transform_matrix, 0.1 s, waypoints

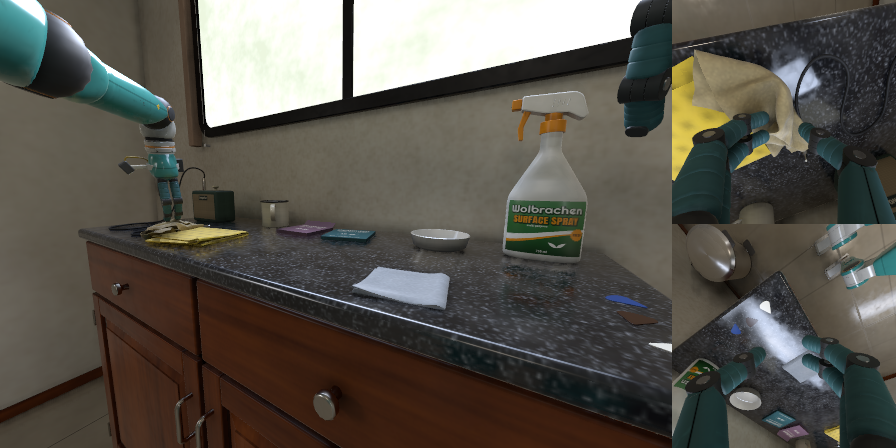R 427 -39 987, 9 12 -99, -87 50 -2, 40, tips 0 -29 145, 12 28 147, -12 28 147. L 493 767 878, 13 17 -98, 23 95 20, 32, tips 0 25 146, 12 -24 147, -12 -24 147. Head 33 8. Camera 170 51 941, 83 54 -14, 55 -84 0
right matrix: -0.489 -0.868 0.092 0.427 -0.859 0.497 0.125 -0.039 -0.154 -0.018 -0.988 0.987; gripper: 0.040; thumb: 0.000 -0.029 0.145; index: 0.012 0.028 0.147; middle: -0.012 0.028 0.147
left matrix: -0.964 0.234 0.130 0.493 0.254 0.952 0.173 0.767 -0.083 0.199 -0.976 0.878; gripper: 0.032; thumb: 0.000 0.025 0.146; index: 0.012 -0.024 0.147; middle: -0.012 -0.024 0.147
head: 0.578 0.139

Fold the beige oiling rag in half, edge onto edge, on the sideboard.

right matrix: -0.482 -0.871 0.093 0.427 -0.862 0.490 0.126 -0.040 -0.156 -0.019 -0.988 0.987; middle: -0.012 0.028 0.146
left matrix: -0.967 0.223 0.126 0.494 0.244 0.953 0.181 0.767 -0.079 0.206 -0.975 0.861; gripper: 0.030; index: 0.012 -0.023 0.147
head: 0.576 0.146
